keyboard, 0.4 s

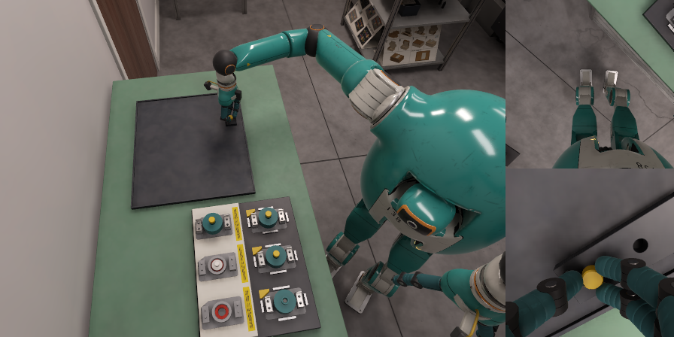R -75 880 768, 1 100 1, 36 -1 93, 9, tips 0 -14 145, 12 12 146, -12 12 146. L 324 609 97, 0 100 0, -76 0 65, 126, tips 0 75 145, 12 -74 147, -12 -74 147. Base. Camera 916, 0 85 53, 100 -1 0

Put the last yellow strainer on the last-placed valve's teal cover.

R> r17 x4
